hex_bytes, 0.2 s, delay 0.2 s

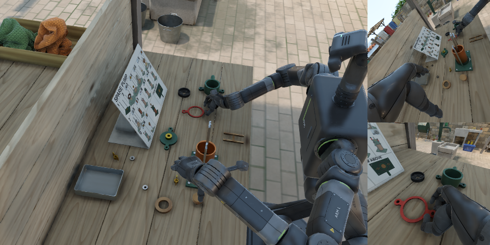R 174 1223 1307, -53 85 -2, -4 0 100, 17, tips 17 25 107, 17 69 107, 6 44 74, -10 41 66, -21 39 60. L 78 895 636, -3 100 8, 39 9 -91, 96, tips 15 13 123, 21 -105 125, 4 -106 125, -13 -107 122, -28 -104 103. Base. Camera 2000, 4 71 70, 100 -6 0

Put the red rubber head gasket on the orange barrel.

7EB7FD827800800800D3F8008008008008008008008008008008008008008008008028057FF800800800000800800800800800800800800800800800800800800800800800800
